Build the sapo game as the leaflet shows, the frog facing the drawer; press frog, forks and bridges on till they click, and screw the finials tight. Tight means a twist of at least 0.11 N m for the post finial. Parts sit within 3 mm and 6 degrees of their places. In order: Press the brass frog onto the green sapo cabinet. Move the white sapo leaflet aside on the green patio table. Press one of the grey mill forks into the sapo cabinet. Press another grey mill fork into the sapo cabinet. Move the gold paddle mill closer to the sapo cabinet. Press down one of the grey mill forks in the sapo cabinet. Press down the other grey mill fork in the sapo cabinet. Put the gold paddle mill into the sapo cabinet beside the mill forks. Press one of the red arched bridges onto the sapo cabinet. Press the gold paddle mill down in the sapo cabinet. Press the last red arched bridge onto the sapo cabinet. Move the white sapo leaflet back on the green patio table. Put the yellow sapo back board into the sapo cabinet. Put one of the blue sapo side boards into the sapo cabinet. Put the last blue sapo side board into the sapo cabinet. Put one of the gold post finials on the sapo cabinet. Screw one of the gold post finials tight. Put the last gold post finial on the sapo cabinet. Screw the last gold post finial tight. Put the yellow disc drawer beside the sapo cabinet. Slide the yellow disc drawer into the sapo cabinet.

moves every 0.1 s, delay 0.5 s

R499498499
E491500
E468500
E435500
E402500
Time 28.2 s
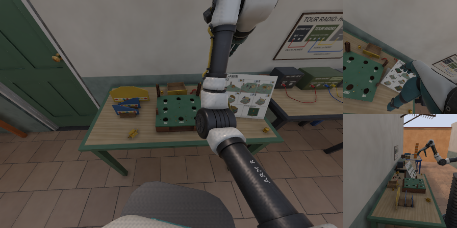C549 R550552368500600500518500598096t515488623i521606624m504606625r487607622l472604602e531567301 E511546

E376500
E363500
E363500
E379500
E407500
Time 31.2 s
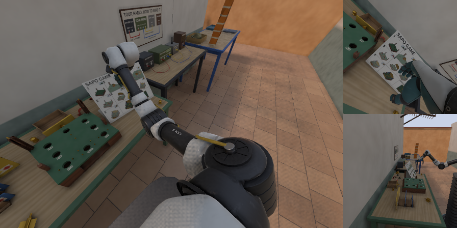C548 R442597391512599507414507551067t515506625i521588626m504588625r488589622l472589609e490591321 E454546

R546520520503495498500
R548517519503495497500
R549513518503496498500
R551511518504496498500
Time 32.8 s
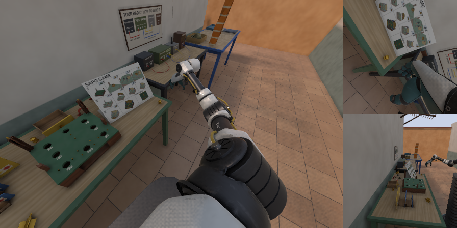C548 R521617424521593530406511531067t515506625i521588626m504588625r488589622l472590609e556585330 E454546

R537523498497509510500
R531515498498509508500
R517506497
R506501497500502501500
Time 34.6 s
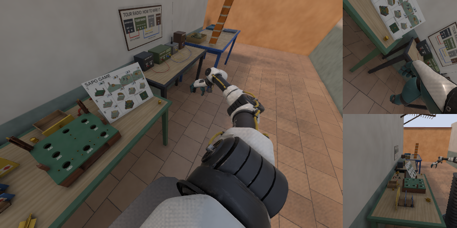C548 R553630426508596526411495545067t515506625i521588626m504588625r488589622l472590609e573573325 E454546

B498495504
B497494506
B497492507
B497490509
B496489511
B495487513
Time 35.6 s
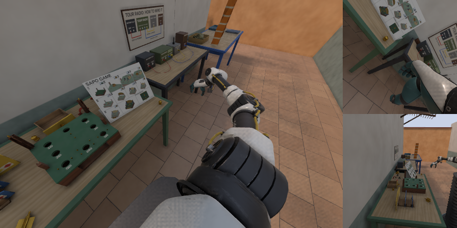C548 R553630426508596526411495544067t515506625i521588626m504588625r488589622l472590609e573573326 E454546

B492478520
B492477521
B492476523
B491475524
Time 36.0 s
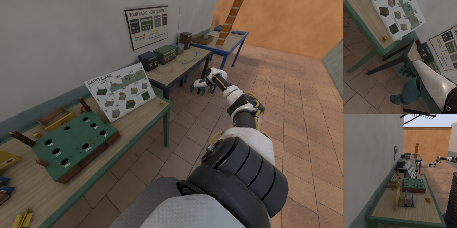C548 R553630426508596526411495545067t515506625i521588626m504588625r488589622l472590609e573573327 E454546

B490473526
R500498498 B490471527
B490470528
B489469529
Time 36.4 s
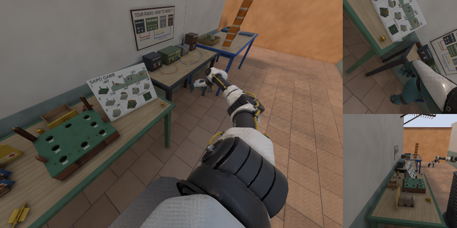C548 R553631426508596526411495545067t515506625i521588626m504588625r488589622l472590609e573573327 E454546

B489468531
B489466532
B488465533
B487464533
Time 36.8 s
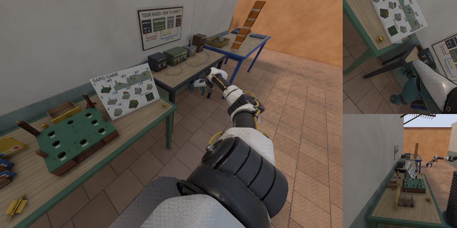C548 R553630426508596526411495544067t515506625i521588626m504588625r488589622l472590609e573574327 E454546

B487463535
B488463535
B487461536
B487460537
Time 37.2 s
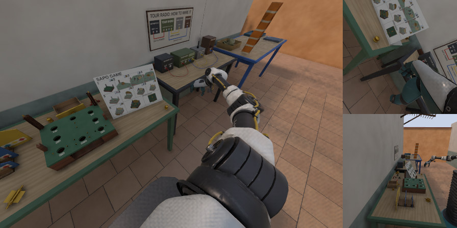C548 R553630426508596526411495544067t515506625i521588626m504588625r488589622l472590609e573574326 E454546

B486460538
B486459539
B486459539
B486458540
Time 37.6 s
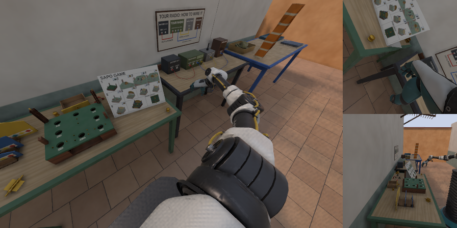C548 R553631426508596526411495545067t515506625i521588626m504588625r488589622l472590609e573574328 E454546

B486457540
B486457540
B485456541
B485456541
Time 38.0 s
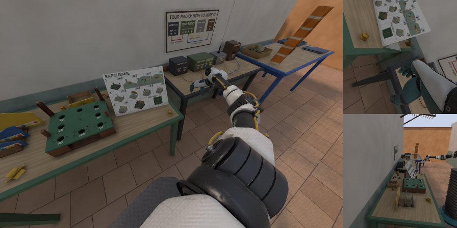C548 R553630426508596526411495544067t515506625i521588626m504588625r488589622l472590609e573574328 E454546

B485455542
B485456541
B485456542
B485455542
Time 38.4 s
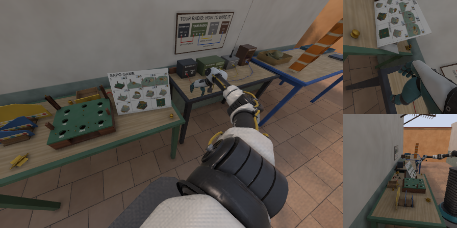C548 R553631426508596526411495544067t515506625i521588626m504588625r488589622l472590609e573574328 E454546

B486456542
B485455542
B485456541
B485456541
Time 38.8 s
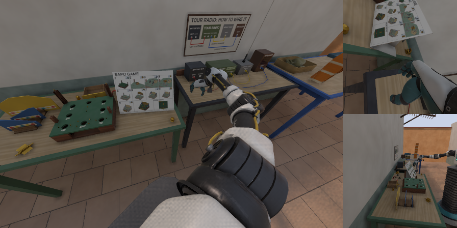C548 R553631426508596526411495545067t515506625i521588626m504588625r488589622l472590609e573574328 E454546

B486457541
B486456541
B486457540
B486458539
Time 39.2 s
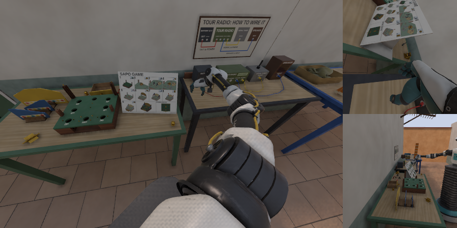C548 R553631426508596526411495545067t515506625i521588626m504588625r488589622l472590609e574574328 E454546

B486458540
B486460538
B486461537
B486460537
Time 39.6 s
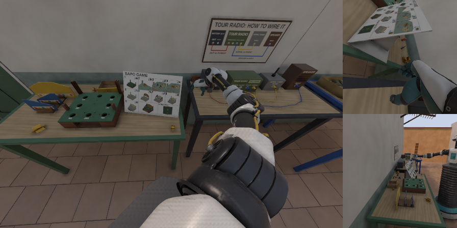C548 R553630426508596526411495544067t515506625i521588626m504588625r488589622l472590609e573574328 E454546

B487461537
B488463535
B488464534
B488464534
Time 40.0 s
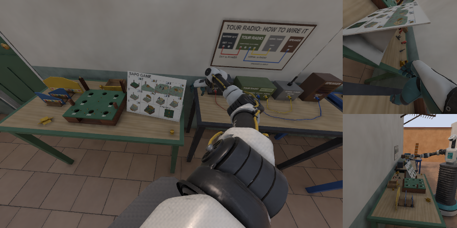C548 R553631426508596526411495545067t515506625i521588626m504588625r488589622l472590609e573573327 E454546

B488465533
B488467531
B489468530
B489469529
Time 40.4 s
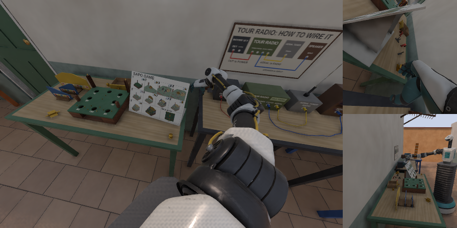C548 R553631426508596526411495545067t515506625i521588626m504588625r488589622l472590609e573573327 E454546

B490470528
B490472526
B491473525
B491475524
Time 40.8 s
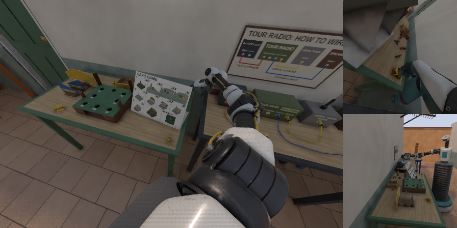C548 R553631426508596526411495544067t515506625i521588626m504588625r488589622l472590609e573573325 E454546

B492476523
B492477522
B492479519
B493481518
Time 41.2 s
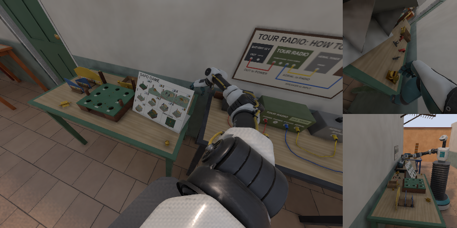C548 R553631426508596526411495544067t515506625i521588626m504588625r488589622l472590609e573573327 E454546

B494483517
B494484516
B495486513
B496487512
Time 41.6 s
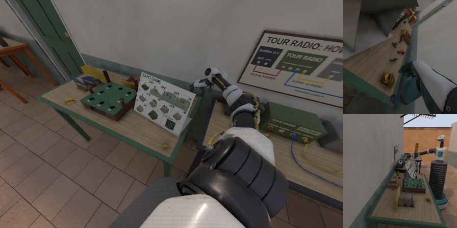C548 R553631426508596526411495544067t515506625i521588626m504588625r488589622l472590609e573573326 E454546

B496489511
B496491509
B497493507
B498494505
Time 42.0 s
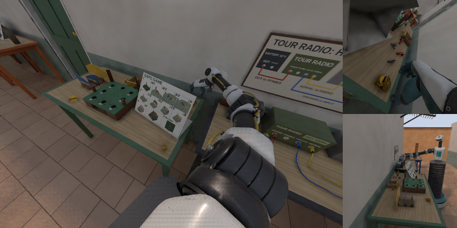C548 R553631426508596526411495544067t515506625i521588626m504588625r488589622l472590609e573573326 E454546

B499496503
B499497502
hold
hold
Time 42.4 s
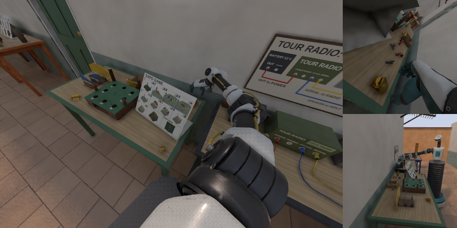C548 R553631426508596526411495544067t515506625i521588626m504588625r488589622l472590609e573573326 E454546

hold
hold
hold
R498510496500503498500
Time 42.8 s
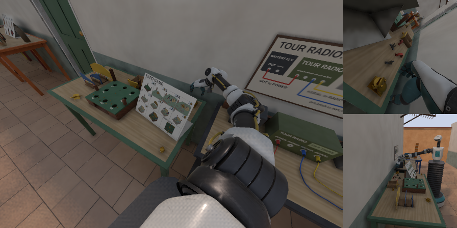C548 R553631426508596526411495544067t515506625i521588626m504588625r488589622l472590609e573573325 E454546

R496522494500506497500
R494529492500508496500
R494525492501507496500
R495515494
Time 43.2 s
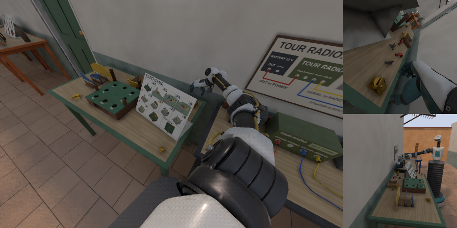C548 R553630426508596526411495544067t515506625i521588626m504588625r488589622l472590609e573574326 E454546

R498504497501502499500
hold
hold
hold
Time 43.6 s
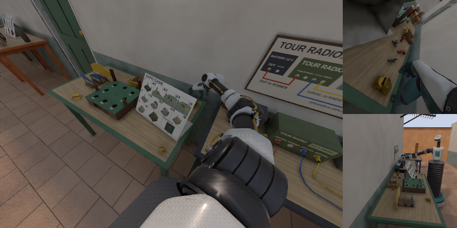C548 R552640425514596525414499552067t515506625i521588626m504588625r488589622l472590609e573579323 E454546

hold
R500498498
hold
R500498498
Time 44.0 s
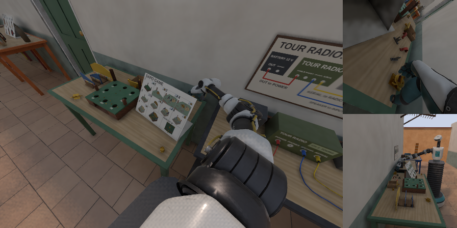C548 R551643424516595525416500554067t515506625i521588626m504588625r488589622l472590609e573580322 E454546

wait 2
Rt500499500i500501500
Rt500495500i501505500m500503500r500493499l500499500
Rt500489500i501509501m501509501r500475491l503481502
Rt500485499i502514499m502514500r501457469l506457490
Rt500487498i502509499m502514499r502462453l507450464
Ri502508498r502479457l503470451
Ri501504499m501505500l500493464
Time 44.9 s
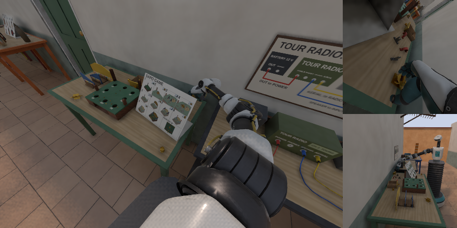C548 R552643424516596525416500554068t515505625i521589626m504588625r488589622l472590609e573580322 E454546

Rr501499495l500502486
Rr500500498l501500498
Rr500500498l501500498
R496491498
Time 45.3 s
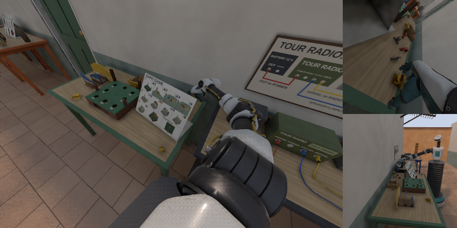C548 R552643424516596525416500554096t515490623i523602625m506603625r489542582l479539586e573580322 E454546

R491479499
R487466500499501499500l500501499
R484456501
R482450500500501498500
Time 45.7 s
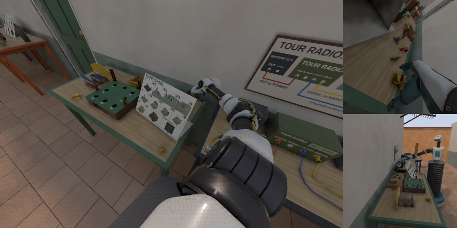C548 R552643424516595525416500554096t515488623i524606624m507607625r490540568l479538562e573580322 E454546

R481448499500502498500
R481447499
R480449500499501499500
R480448500499501499500
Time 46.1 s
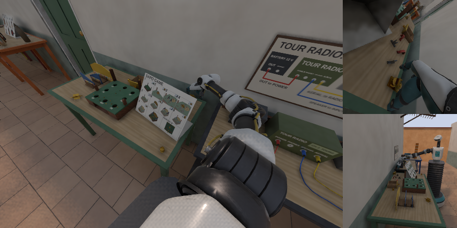C548 R547631425517596524416501555096t515488623i524606624m507607626r490540566l479539560e575575323 E454546

R479449500500502499500
R481448500500502499500
R481447500500501498500
R481448500499501498500
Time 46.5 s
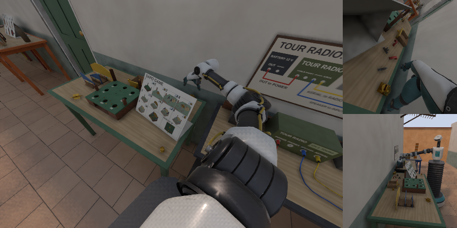C548 R539610426520595523417503556096t515488623i524606624m507607626r490540566l479539559e574570326 E454546

R480448501
R481448502500501499500
R481448502500502498500
R481448500
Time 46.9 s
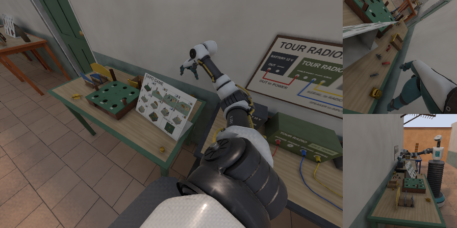C548 R531590426522595522419505558096t515488623i524606624m507607626r490540566l479539559e562573332 E454546

R481449499500501498500
R484455500500501498500
R487463501
R492474500
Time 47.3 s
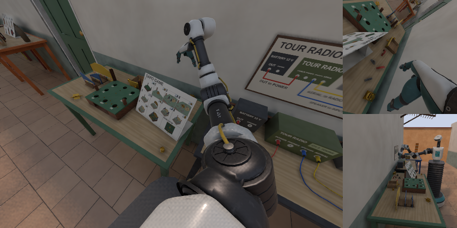C548 R524569428523595521420506560096t515488623i524606624m507607626r490540566l479539559e539567341 E454546

R497486499
hold
hold
hold
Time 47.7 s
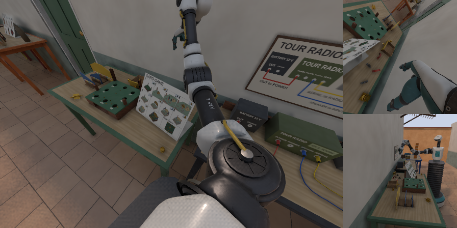C548 R517551428525595520421508561096t515488623i524606624m507607626r490540566l479539559e522550343 E454546

hold
B505503502
B513508504
R496498498500500499500 B523514507
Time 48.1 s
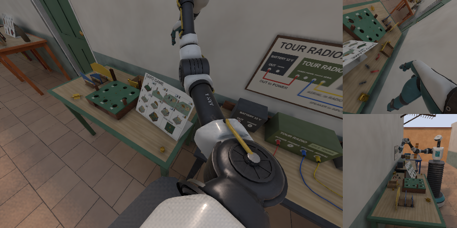C548 R517548429526595520421508561096t515488623i524606624m507607626r490540566l479539559e520546343 E454546

R493499499 B531520509
B538524511
B541526513
B543527513
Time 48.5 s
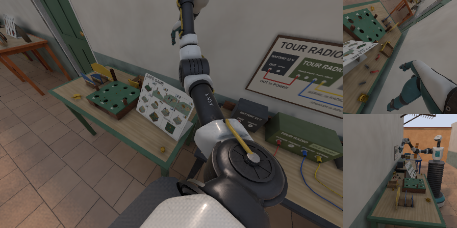C548 R516548429525595520421508561096t515488623i524606624m507607626r490540566l479539559e518546344 E454546

B542527513
B537524511
B531520510
B524515508
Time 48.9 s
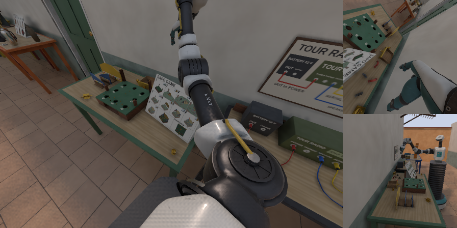C548 R516548428526594520421509561096t515488623i524606624m507607626r490540566l479539559e519546343 E454546

B516510505
B507504502
B506500502
B513499504
